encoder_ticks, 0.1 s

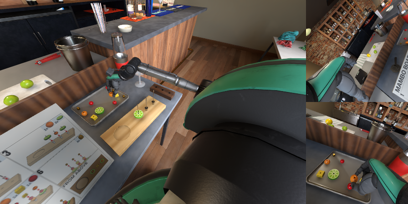R joints 36 50 -35 100 58 -56 29, 549 -199 89, 1 33 -94, 99 13 5, 11, tips 15 28 124, 15 64 126, 7 45 66, -10 42 59, -21 40 53. L joints 84 121 -39 123 115 -67 -7, 320 422 454, 35 10 -93, -91 28 -31, 96, tips 15 12 123, 21 -106 124, 4 -106 125, -13 -107 122, -28 -104 102. Torso joints 332. Base. Head -43 46. Camera 79 -55 508, 48 -47 -74, -68 -73 3
2458,2621,1647,3188,2714,1411,2376,11,15,28,124,15,64,126,7,45,66,-10,42,59,-21,40,53,2999,3427,1606,3443,3357,1290,1969,96,15,12,123,21,-106,124,4,-106,125,-13,-107,122,-28,-104,102,332,0,0,2048,1561,2568

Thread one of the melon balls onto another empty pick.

2475,2636,1656,3146,2859,1401,2187,0,15,34,123,16,58,125,7,45,66,-10,42,59,-21,40,53,2999,3427,1607,3443,3356,1290,1969,96,15,12,123,21,-106,124,4,-106,125,-13,-107,122,-28,-104,102,332,0,0,2048,1562,2568
